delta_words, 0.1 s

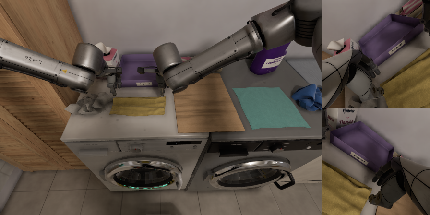R 4 471 515, 0 100 -6, 0 6 100, 33, tips 15 26 134, 25 76 135, 6 75 136, -11 76 131. L -201 470 516, 0 100 -6, -3 -6 -100, 34, tips 15 -26 134, 25 -76 135, 7 -76 135, -11 -76 131. Base. Head 0 49. Camera 549, 0 76 66, 100 0 0

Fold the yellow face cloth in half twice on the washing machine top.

R right 4 up 2 near 2 ccw 1 open 1t500500500i500500500m500500500r500500500 L up 1 near 1 cw 2 open 1t500501500i500500500m500501500r500500500 B500500500
